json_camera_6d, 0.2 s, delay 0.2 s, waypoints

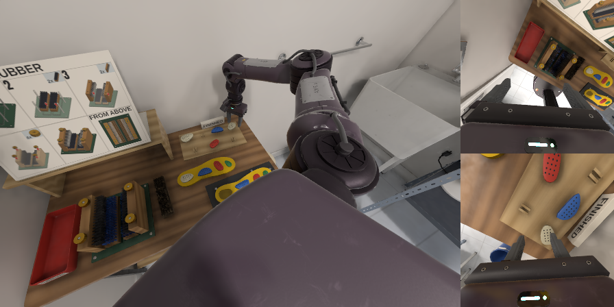R 22 -165 814, 0 58 81, -86 -42 29, 53. L -506 82 218, 0 58 82, 66 -61 44, 110. Base. Head -49 54. Camera 1447, 0 -58 -82
{"right": {"position": [0.022, -0.165, 0.814], "rotation": [-0.509, 0.698, -0.503, -0.861, -0.416, 0.293], "gripper": 0.053}, "left": {"position": [-0.506, 0.082, 0.218], "rotation": [-0.752, -0.539, 0.381, 0.660, -0.612, 0.436], "gripper": 0.110}, "base": [0.000, 0.000, 0.000], "head": [-0.851, 0.951]}

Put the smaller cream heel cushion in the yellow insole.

{"right": {"position": [0.011, -0.177, 0.856], "rotation": [-0.470, 0.716, -0.516, -0.882, -0.384, 0.271], "gripper": 0.053}, "left": {"position": [-0.506, 0.082, 0.218], "rotation": [-0.752, -0.539, 0.380, 0.660, -0.613, 0.435], "gripper": 0.110}, "base": [0.000, 0.000, 0.000], "head": [-0.850, 0.951]}
